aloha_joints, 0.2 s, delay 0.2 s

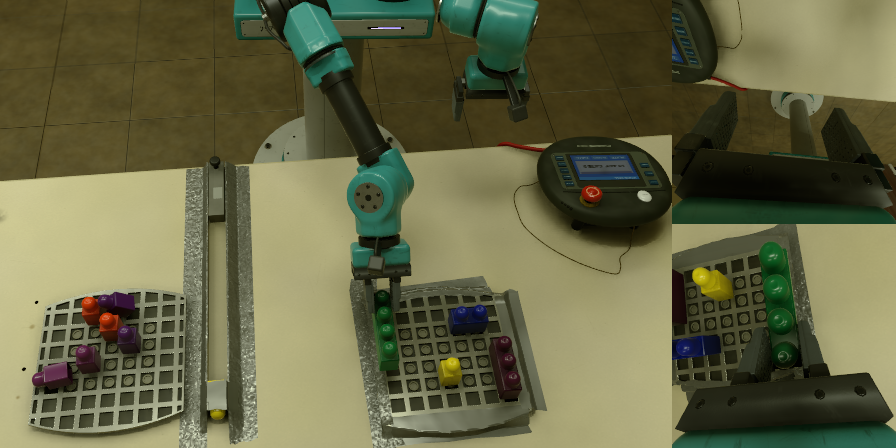R joints -19 79 50 -67 27 62, 935 64 98, 69 5 -73, 7 -100 0, 31. L joints -8 32 97 -24 56 23, 637 255 253, 0 0 -100, 0 -100 0, 94. Camera 1503 -39 1168, -56 2 -83, 2 100 1
[-0.143, 0.557, 1.695, -0.420, 0.983, 0.394, 1.00, -0.333, 1.384, 0.867, -1.163, 0.464, 1.086, 0.33]

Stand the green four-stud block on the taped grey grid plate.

[-0.142, 0.557, 1.695, -0.420, 0.983, 0.393, 1.00, -0.376, 1.511, 0.657, -1.037, 0.533, 0.970, 0.00]
